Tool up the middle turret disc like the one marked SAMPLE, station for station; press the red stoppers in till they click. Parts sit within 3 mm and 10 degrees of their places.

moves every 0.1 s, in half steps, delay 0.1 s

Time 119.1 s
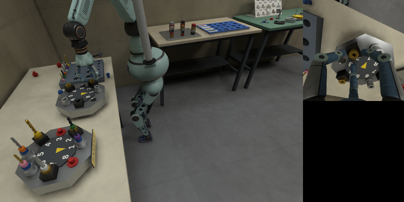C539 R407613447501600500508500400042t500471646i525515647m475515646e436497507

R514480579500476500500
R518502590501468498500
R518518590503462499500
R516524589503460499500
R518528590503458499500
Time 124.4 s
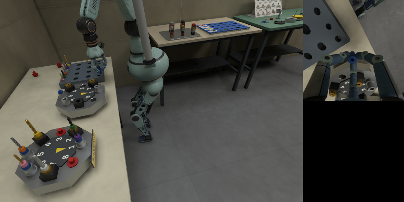C539 R412615474502600503566501425017t500482646i511506644m484509645e441489524

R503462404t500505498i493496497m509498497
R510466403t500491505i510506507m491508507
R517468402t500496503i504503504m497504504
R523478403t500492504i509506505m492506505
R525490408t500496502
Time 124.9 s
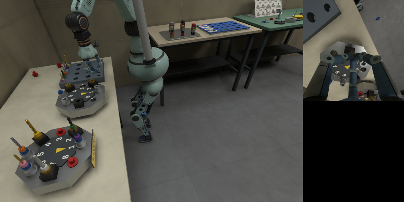C539 R414605448502600503566501425008t500486645i509505644m489506644e441493512

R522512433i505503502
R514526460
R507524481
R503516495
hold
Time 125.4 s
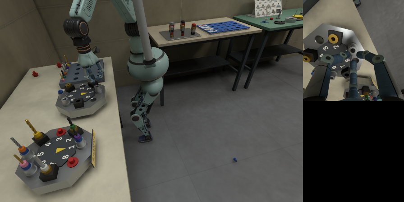C539 R418607432502600503566501425019t500482647i515509646m485508646e441499501

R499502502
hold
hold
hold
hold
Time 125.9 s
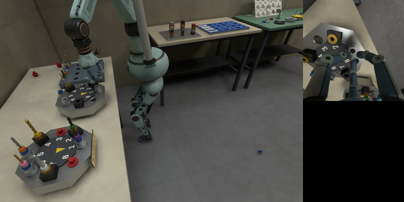C539 R418608432502600502566500425019t500482647i515509647m485508646e440499500

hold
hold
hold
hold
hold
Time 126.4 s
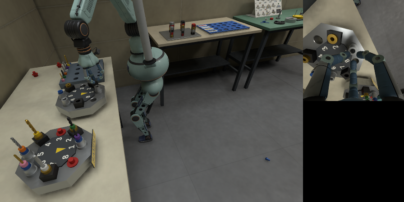C539 R418608432502600502566500425019t500482647i515509647m485508646e440499501

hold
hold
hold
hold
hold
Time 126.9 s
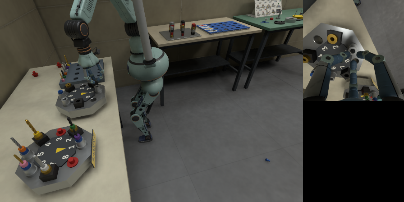C539 R418608432502600502566500425019t500482647i515509647m485508646e440499501

hold
R503498503t500499500i501500500m499501500
R517488515503506495500t500490500i509505500m491506500
R536478528507516490500t500490500
R555480543517530482500
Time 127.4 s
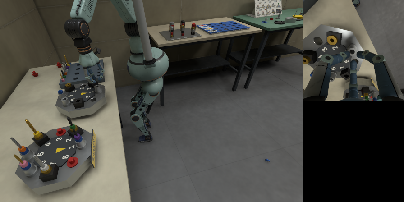C539 R420607433504600503565500424022t500480647i516509647m483510646e441498502

R564490552525542474500i504502500
R563498549531548472500
R560504548532550473500
R559508545537548473500
R560508548540548475500
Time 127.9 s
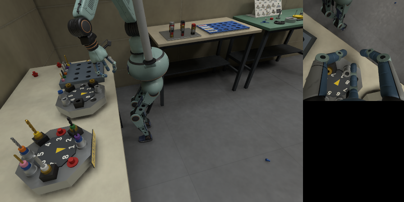C539 R437605446528594518533508406039t500472647i524514647m476514646e442497504

R562514551543544478500
R568520554544540481500
R557526544533528487500
R538530531518514491500
R522524519509506495500
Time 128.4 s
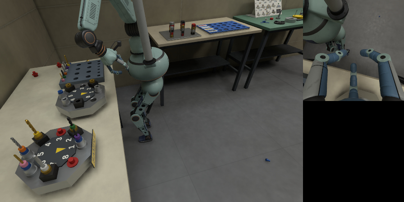C539 R454608459553578534501539408040t500472647i524514647m476514646e439500499

R506516505
R500508500
hold
hold
B499500500
B492503500
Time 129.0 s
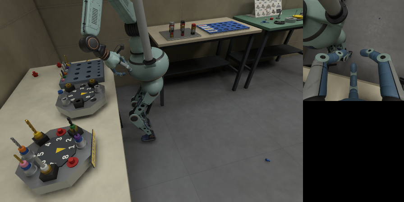C539 R457612462556575535500542409040t500472647i524514647m476514646e439501497

B480508500
B466513499
B454517499
B448520499
B447521500
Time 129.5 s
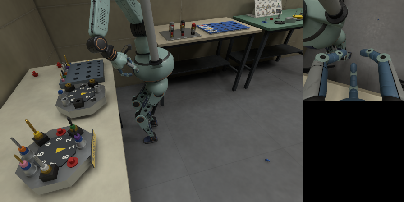C539 R470612458556575535499542409040t500472647i524514647m476514646e452501493

B450519500
B456516499
R499500502 B468512499
B483507500
B495503501
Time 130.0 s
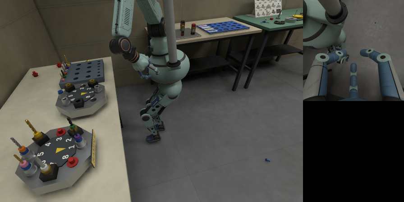C539 R497612450555576535499543409040t500472647i524514647m476514646e478501486

B501502505
B502504511
B501507518
B500510524
B500513529
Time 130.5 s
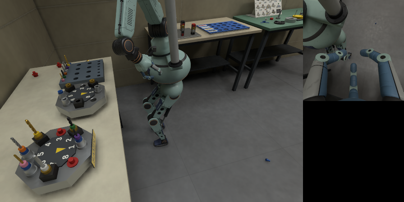C539 R499612448555575537502542409040t500472647i524514647m476514646e480501483

B500516535
B500518541
B501520547
B501521551
B501524557
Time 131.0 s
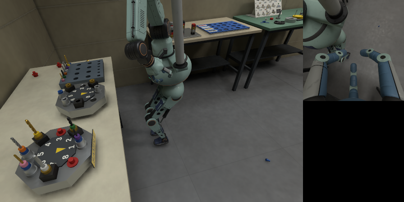C539 R512612439549575544515542411040t500472647i524514647m476514646e489501471

B500526561
B500528565
B501530569
B501531573
B500532576
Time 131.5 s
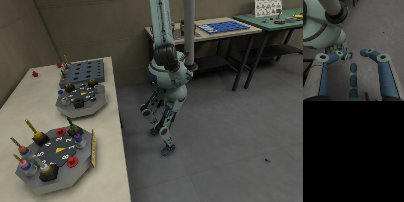C539 R536612430537575554535542417040t500472647i524514647m476514646e505501455

B500533578
B500534581
B500535584
B500536585
B501536584
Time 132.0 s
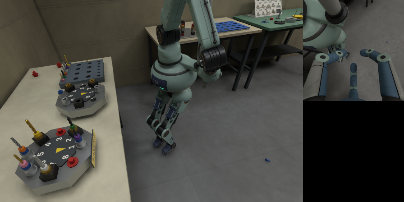C539 R568612426519575563559543431040t500472647i524514647m476514646e531501441

B500536584
B500536586
B500536585
B500536584
B500535582
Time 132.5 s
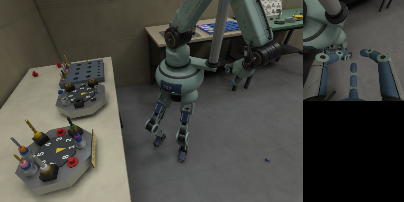C539 R602612433498575566577543453040t500472647i524514647m476514646e562501436

B501534580
B501533578
B500532577
B500531573
B501530570
